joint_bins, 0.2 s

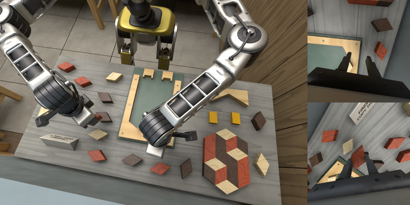R joints 89 20 -88 75 -91 92 -92, 518 -83 103, 0 0 -100, -55 -83 0, 37. L joints 93 26 -98 68 -89 88 -56, 554 179 86, 1 9 -100, 99 -13 -1, 44. Torso joints 414. Base. Camera 621 176 641, -34 -8 -94, -17 98 -2

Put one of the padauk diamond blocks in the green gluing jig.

129 104 127 121 127 128 111 64 128 133 126 122 119 122 58 103 128 128 128 128
